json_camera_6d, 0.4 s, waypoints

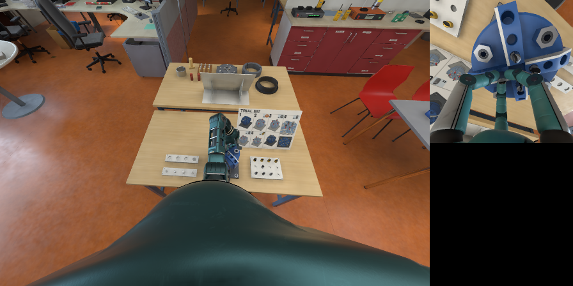R 85 20 875, 0 53 85, -100 -4 3, 11, tips 0 -13 152, 13 8 152, -12 7 152. Camera 959, 0 -53 -85
{"arm": {"position": [0.085, 0.020, 0.875], "rotation": [-0.052, 0.849, -0.526, -0.999, -0.044, 0.028], "gripper": 0.011, "thumb": [0.000, -0.013, 0.152], "index": [0.013, 0.008, 0.152], "middle": [-0.012, 0.007, 0.152]}}

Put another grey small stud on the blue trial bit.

{"arm": {"position": [0.085, 0.020, 0.875], "rotation": [-0.050, 0.849, -0.526, -0.999, -0.042, 0.027], "gripper": 0.017, "thumb": [0.000, -0.016, 0.152], "index": [0.016, 0.009, 0.152], "middle": [-0.013, 0.008, 0.152]}}
